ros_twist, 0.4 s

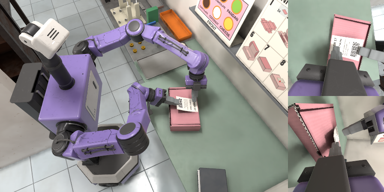R 522 4 103, 91 -10 -41, 41 -2 91, 0. L 613 14 114, -1 -39 -92, -100 4 0, 0. Base. Camera 424 -507 1018, -6 52 -85, 100 -2 -8

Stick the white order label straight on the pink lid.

right_twist: {linear: {x: -0.010, y: 0.000, z: -0.036}, angular: {x: 0.00, y: 0.00, z: 0.00}}
right_gripper: {position: 0.000}
left_twist: {linear: {x: -0.005, y: -0.008, z: -0.058}, angular: {x: 0.00, y: 0.00, z: 0.00}}
left_gripper: {position: 0.000}
cmd_vel: {linear: {x: 0.000, y: 0.000}, angular: {z: 0.000}}
